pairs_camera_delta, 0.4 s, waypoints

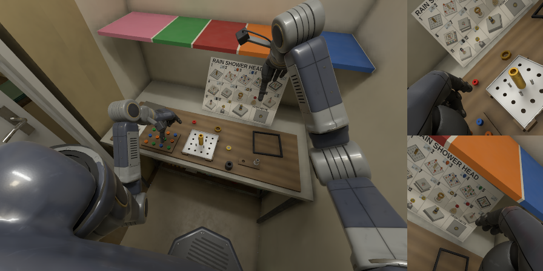R 202 -162 522, 0 61 79, 39 -73 56, 96, tips 15 -12 123, 21 106 124, 4 106 125, -13 107 122, -28 104 102. L -137 -21 671, 9 59 80, -55 70 -46, 72, tips 15 12 123, 15 -106 124, 6 -44 75, -10 -40 66, -22 -39 60. Camera 688, 0 -61 -80

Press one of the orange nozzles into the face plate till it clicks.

R: position x=+0 y=+0 z=+0 | L: position x=-21 y=+1 z=+0 rotation rx=-0.6 ry=-4.2 rz=+1.8 thumb thumb_x=+0 thumb_y=+0 thumb_z=+0 index index_x=+0 index_y=+0 index_z=+0 middle middle_x=+0 middle_y=+1 middle_z=+1 ring ring_x=+0 ring_y=+0 ring_z=+0 little little_x=+0 little_y=+0 little_z=+1
